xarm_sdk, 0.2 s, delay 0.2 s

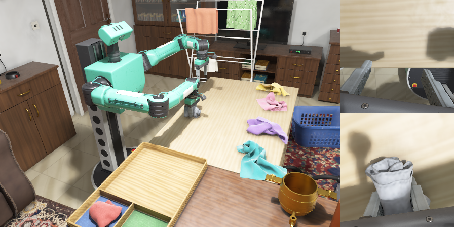R 493 136 796, 0 0 -100, -15 -99 0, 33. L 467 367 962, -1 1 -100, -19 -98 0, 80. Base. Camera 1082 -1212 1668, -42 75 -51, 89 45 -7
right.set_servo_cartesian([493.5, 136.3, 795.7, -180.0, 0.1, -8.7])
right.set_gripper_position(257)
left.set_servo_cartesian([467.3, 366.6, 961.6, -179.7, 0.4, -11.0])
left.set_gripper_position(621)
base.move(0.0, 0.0, 0.0)

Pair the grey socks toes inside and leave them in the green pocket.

right.set_servo_cartesian([492.8, 135.6, 805.7, -180.1, 0.0, -8.7])
right.set_gripper_position(251)
left.set_servo_cartesian([467.4, 366.5, 961.6, -179.7, 0.4, -11.0])
